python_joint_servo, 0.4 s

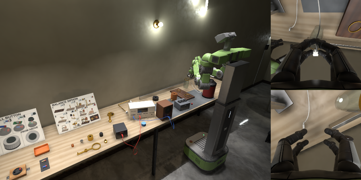R joints 12 19 50 43 130 141 50, 608 -288 153, 6 7 -100, 42 90 8, 46, tips 18 -31 146, 18 31 146, -18 31 147, -18 -30 147. L joints -36 -12 79 54 37 -120 -14, 509 -96 210, 37 -19 -91, 4 98 -19, 0, tips 19 3 147, 18 -5 147, -18 -14 146, -18 13 146. Torso joints 742. Base. Camera -931 1633 1085, 77 -45 -45, -51 -86 -1
right.servo_j([0.204, 0.337, 0.875, 0.746, 2.266, 2.463, 0.878])
right.gripper.move(0.046)
right.move_thumb(0.018, -0.031, 0.146)
right.move_index(0.018, 0.031, 0.146)
right.move_middle(-0.018, 0.031, 0.147)
right.move_ring(-0.018, -0.030, 0.147)
left.servo_j([-0.633, -0.205, 1.383, 0.938, 0.646, -2.087, -0.250])
left.gripper.move(0.000)
left.move_thumb(0.019, 0.003, 0.147)
left.move_index(0.018, -0.005, 0.147)
left.move_middle(-0.018, -0.014, 0.146)
left.move_ring(-0.018, 0.013, 0.146)
torso.move(0.742)
base.move(0.000, 0.000, 0.000)

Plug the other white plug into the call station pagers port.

right.servo_j([0.273, 0.447, 0.601, 0.751, 2.371, 2.171, 1.058])
right.move_index(0.018, 0.031, 0.147)
right.move_ring(-0.018, -0.031, 0.147)
left.servo_j([-0.725, -0.114, 1.422, 0.755, 0.516, -2.196, -0.162])
left.move_thumb(0.019, -0.021, 0.132)
left.move_index(0.018, 0.029, 0.124)
left.move_middle(-0.018, 0.018, 0.128)
left.move_ring(-0.018, -0.019, 0.128)
torso.move(0.743)
